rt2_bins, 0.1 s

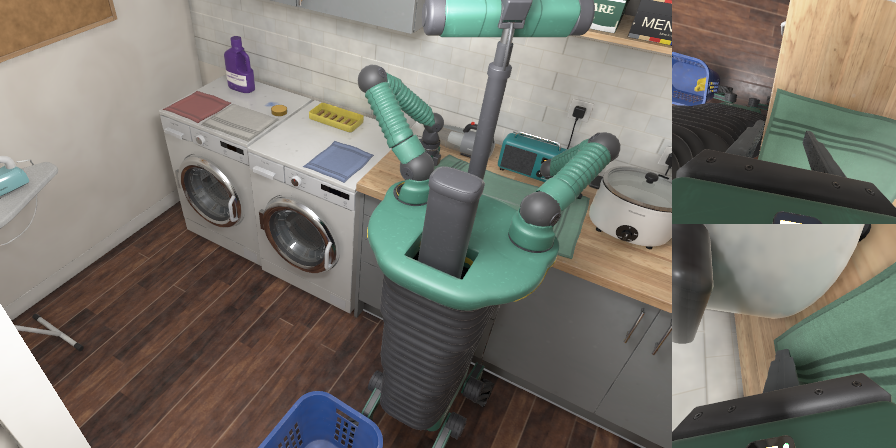R 667 -253 937, 60 -43 -67, -74 0 -67, 0. L 324 265 1003, 0 2 -100, 100 0 0, 67. Base. Camera -1240 -323 2205, 64 40 -66, 54 -84 1

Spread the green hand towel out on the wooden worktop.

0 124 129 139 128 128 128 255 128 128 128 128 128 128 99 128 128 128
